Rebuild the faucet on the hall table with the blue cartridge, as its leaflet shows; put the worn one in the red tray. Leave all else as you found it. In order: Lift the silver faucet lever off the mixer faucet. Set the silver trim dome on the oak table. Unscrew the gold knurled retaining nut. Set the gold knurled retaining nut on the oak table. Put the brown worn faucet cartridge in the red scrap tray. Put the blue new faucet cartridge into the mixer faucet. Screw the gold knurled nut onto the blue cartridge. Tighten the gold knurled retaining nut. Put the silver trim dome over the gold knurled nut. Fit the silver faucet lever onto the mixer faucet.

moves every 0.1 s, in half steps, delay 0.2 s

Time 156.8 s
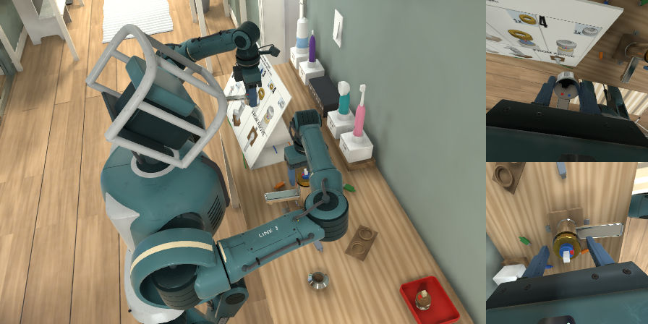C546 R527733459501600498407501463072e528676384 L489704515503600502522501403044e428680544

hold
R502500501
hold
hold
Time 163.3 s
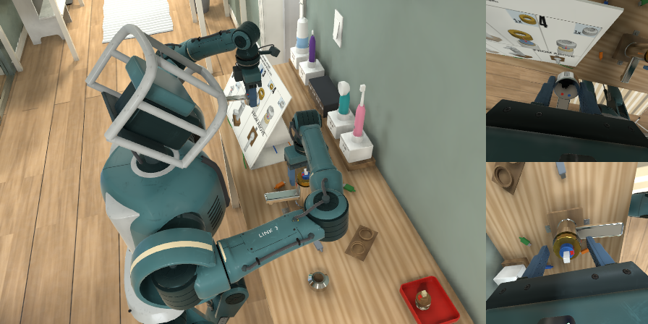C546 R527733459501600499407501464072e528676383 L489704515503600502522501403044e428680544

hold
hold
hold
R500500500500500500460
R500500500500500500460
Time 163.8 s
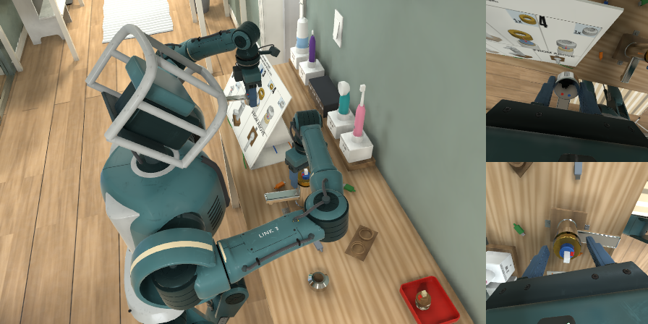C546 R527733459501600499415501448072e528676383 L489704515503600502522501403044e428680544

R500500500500500500460
R500500500500500500460
R500500500500500500460
R500500500500500500490
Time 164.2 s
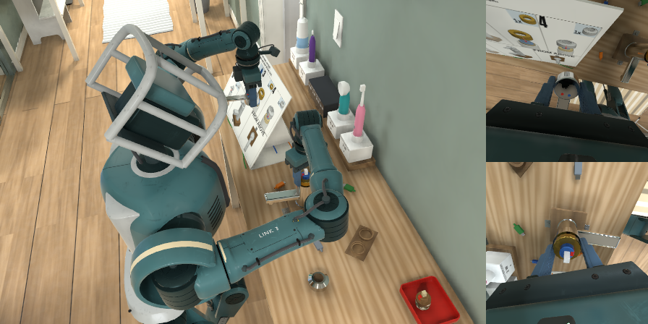C546 R527733459501600499415500448049e528676383 L489704515503600502522501403044e428680544

R500500500500500500490
R500500500500500500490
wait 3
R502500501500510500500
R502500501500540500500
R502500501500568500500
R500500500500580500500
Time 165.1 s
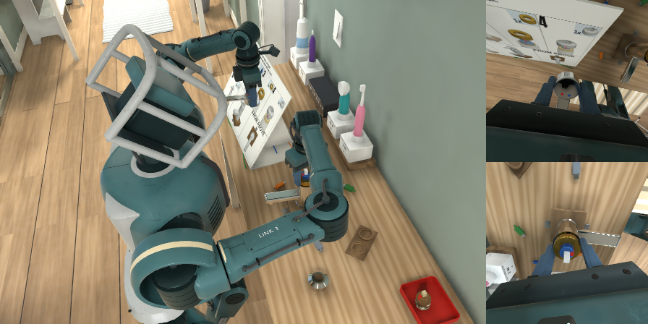C546 R527733459501600499412500453048e528676383 L489704515503600502522501403044e428680544

R500500500500582500500
R500500500500580500500
R500500500500580500500
R500500500500582500500
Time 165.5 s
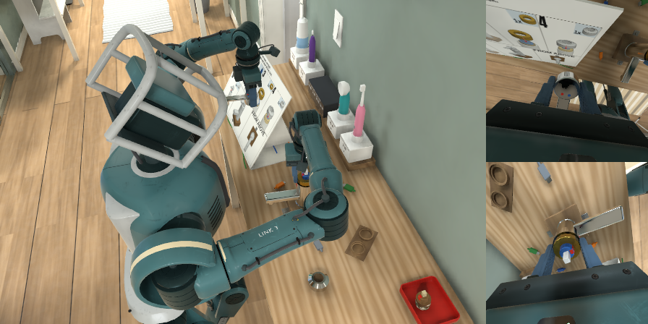C546 R527733459500600498400500509048e528676384 L489704515503600502522501403044e428680544

R500500500500582500500
R500500500500580500500
R500500500500580500500
R500500500500584500500
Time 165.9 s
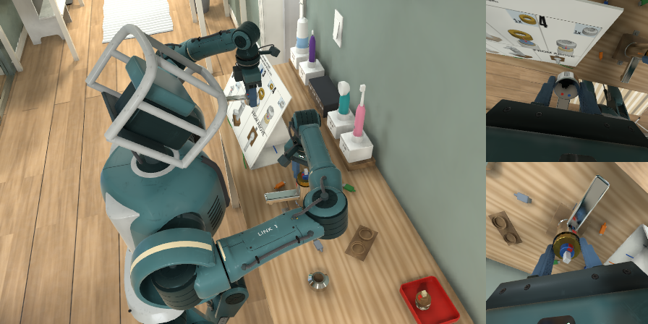C546 R526733459499600498422500563048e527675384 L489704515503600502522501403044e428680544

R500500500500584500500
R500500500500496500500
hold
hold
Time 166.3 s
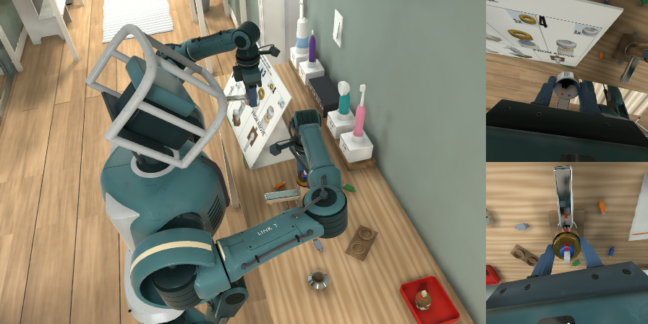C546 R526733459498600500465500594049e527674384 L489704515503600502522501403044e428680544

hold
hold
R500500500500500500525
hold
hold
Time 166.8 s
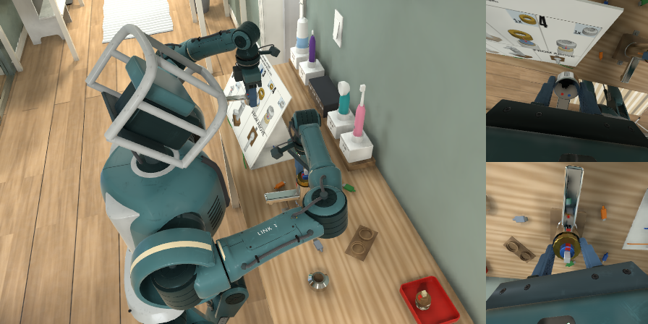C546 R526733459498600499449500586048e527674384 L489704515503600502522501403044e428680544

hold
hold
hold
hold
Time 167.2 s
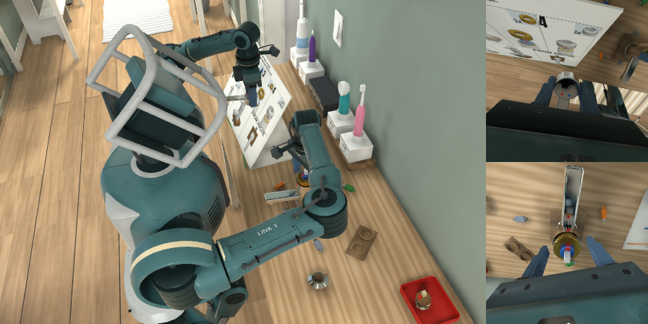C546 R526733459498600499449500586073e527674384 L489704515503600502522501403044e428680544

R500500500500486500500
R500500500500444500500
R500500500500406500500
R500500500500388500500
R500500500500388500500
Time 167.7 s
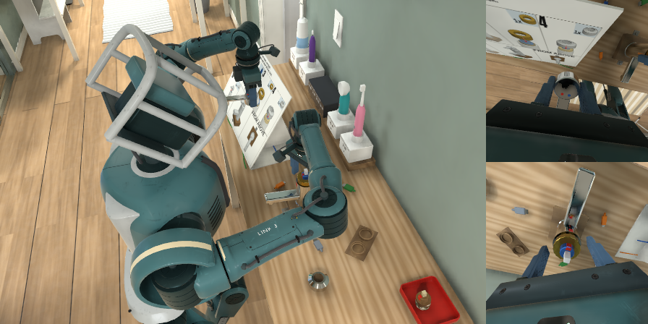C546 R526733459499600499428500569073e527675384 L489704515503600502522501403044e428680544

R500500500500402500500
R500500500500442500500
hold
R501500498
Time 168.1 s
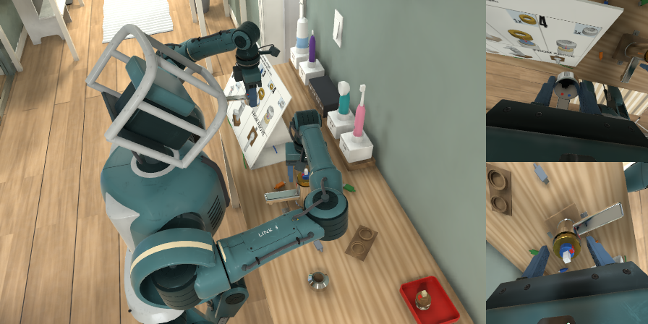C546 R527733459500600498400500502073e527676384 L489704515503600502522501403044e428680544

hold
hold
hold
R500500500500500500460
R500500500500500500460
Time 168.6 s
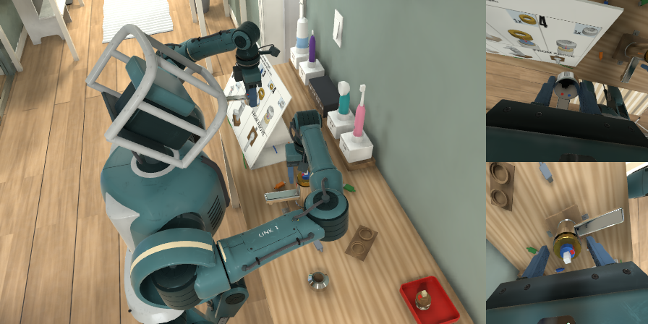C546 R527733459500600498400500499073e528676384 L489704515503600502522501403044e428680544

R500500500500500500460
R500500500500500500460
R500500500500500500460
R500500500500500500490
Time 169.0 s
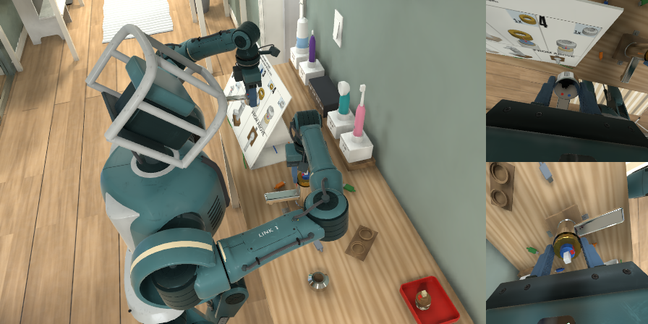C546 R527733459500600498400500499048e528676384 L489704515503600502522501403044e428680544

R500500500500500500490
R500500500500500500490
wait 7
R500500500500502500500
R500500500500510500500
R500500500500518500500
R500500500500524500500
R500500500501526498500
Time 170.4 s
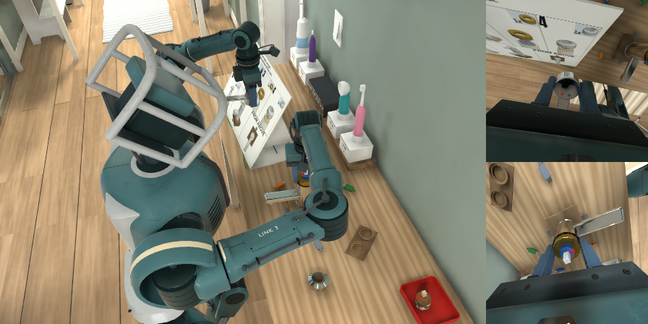C546 R527733459500600498400500501048e528676384 L489704515503600502522501403044e428680544

R500500500500528500500
R500500500500524500500
R500500500500518500500
R500500500500512500500
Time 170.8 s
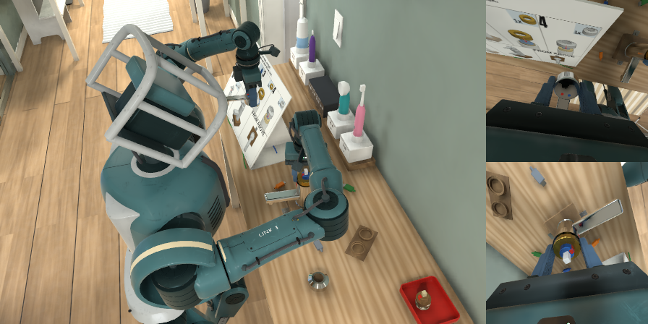C546 R527733459500600498401500517048e528675384 L489704515503600502522501403044e428680544

R500500500500510500500
R500500500500510500500
R500500500500514500500
R500500500500520500500
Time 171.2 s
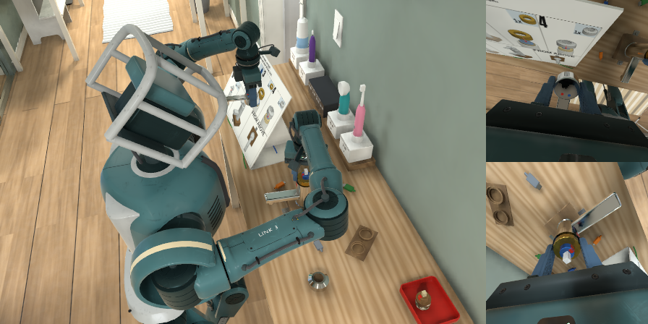C546 R527733459500600498403500526048e528675384 L489704515503600502522501403044e428680544

R500500500500522500500
R500500500500522500500
R500500500500524500500
R501500498500526500500
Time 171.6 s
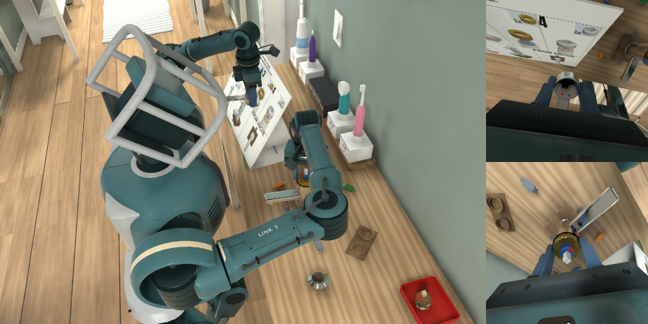C546 R527733459499600498407500537048e527675384 L489704515503600502522501403044e428680544

R501500498500522500500
R500500500500516500500
R500500500500512500500
R500500500500510500500
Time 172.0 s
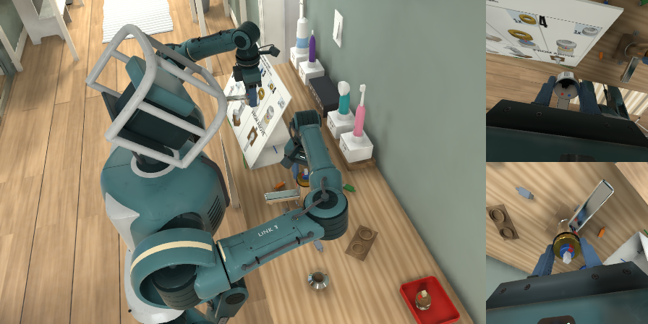C546 R526733458499600498413500550048e527675384 L489704515503600502522501403044e428680544

R500500500500510500500
R500500500500516500500
R500500500500522500500
R500500500500524500500
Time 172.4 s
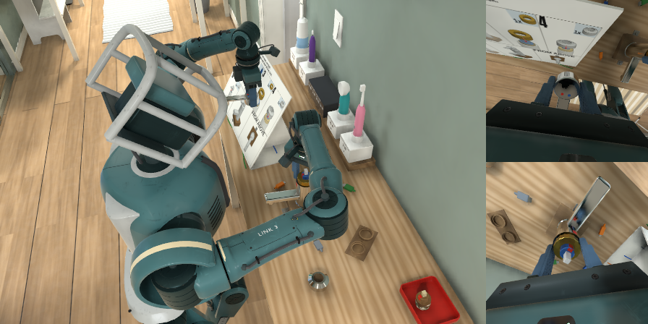C546 R526733458499600499417500556048e527675384 L489704515503600502522501403044e428680544

R500500500500522500500
R500500500500526500500
R502500501500524500500
R502500501500518500500
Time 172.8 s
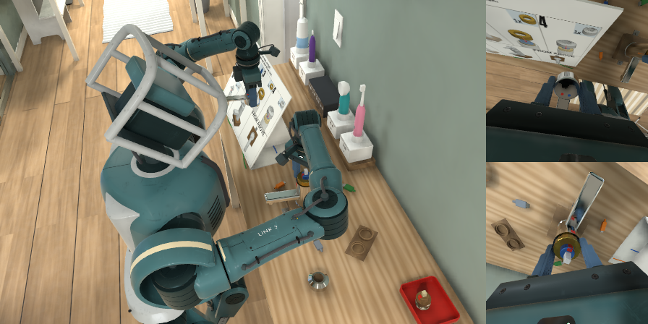C546 R526733458499600499426500567048e527675384 L489704515503600502522501403044e428680544

R500500500500514500500
R500500500500510500500
R500500500500510500500
R500500500500514500500
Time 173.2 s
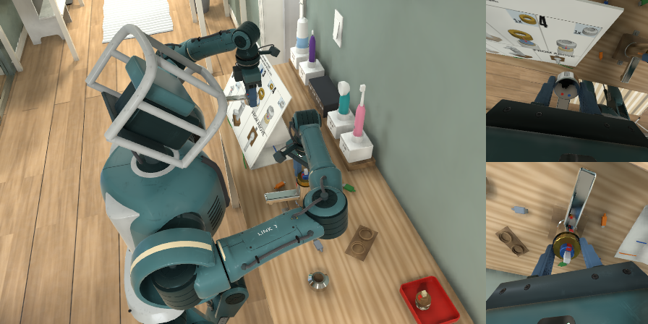C546 R526733459498600499435500576048e527675384 L489704515503600502522501403044e428680544

R500500500500516500500
R500500500500512500500
hold
hold
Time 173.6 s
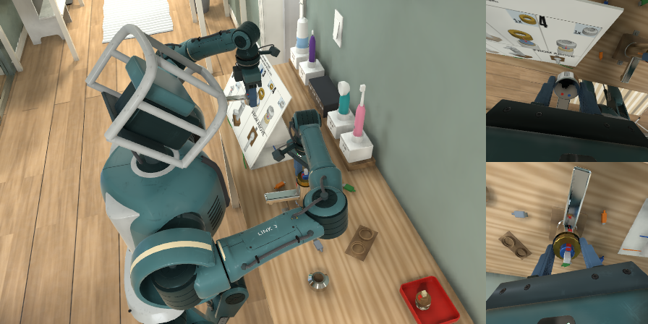C546 R526733458498600499441500581048e527674384 L489704515503600502522501403044e428680544

R500500500500510500500
R500500500500536500500
R500500500500564500500
R500500500500576500500
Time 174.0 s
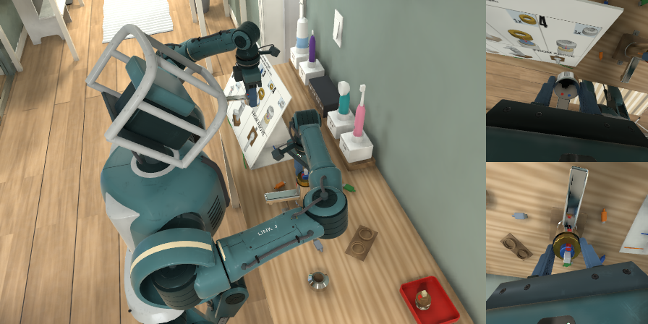C546 R526733459498600499444500583048e527674384 L489704515503600502522501403044e428680544

R500500500500576500500
R500500500500576500500
R503500499498578499500
R500500500500576500500
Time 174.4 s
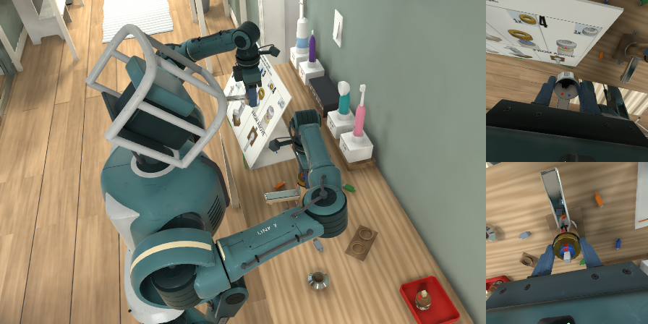C546 R526734459498600500489500599048e527674384 L489704515503600502522501403044e428680544

R500500500499578502500
R498500499499576502500
R500500500500574500500
R500500500498576499500
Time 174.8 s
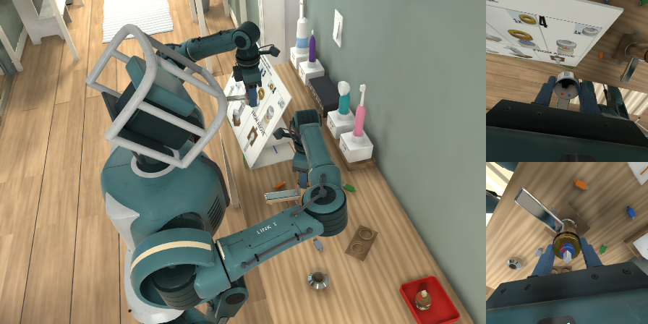C546 R525734459498600501543500590048e527673385 L489704515503600502522501403044e428680544

R500500500500568500500
R500500500499540502500
hold
hold
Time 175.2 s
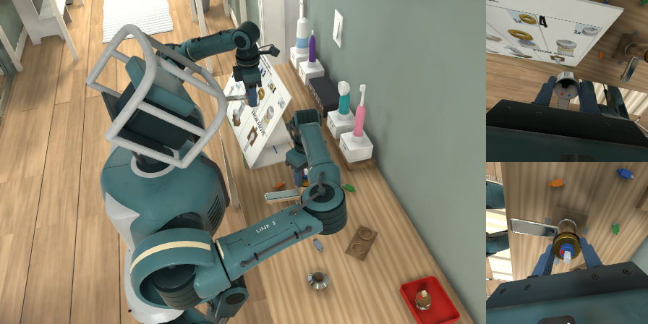C546 R525734459499600502582500557048e527672385 L489704515503600502522501403044e428680544

R500500500500500500525
hold
hold
hold
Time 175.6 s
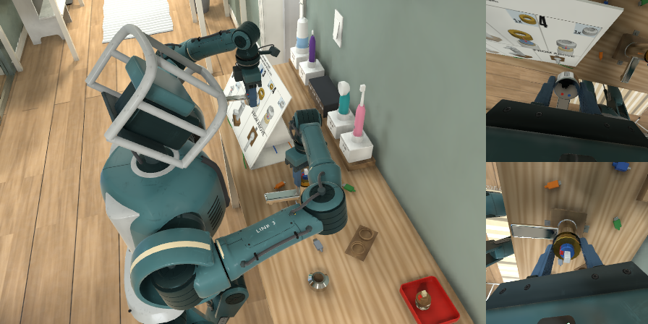C546 R525734459499600502585500553054e527672385 L489704515503600502522501403044e428680544

hold
hold
R500500500500486500500
R500500500500442500500
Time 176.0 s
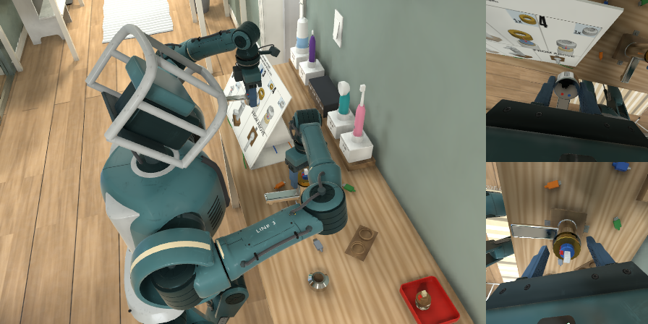C546 R525734459499600502585500553073e527672385 L489704515503600502522501403044e428680544

R500500500500402500500
R500500500500384500500
R500500500500382500500
R500500500501380498500
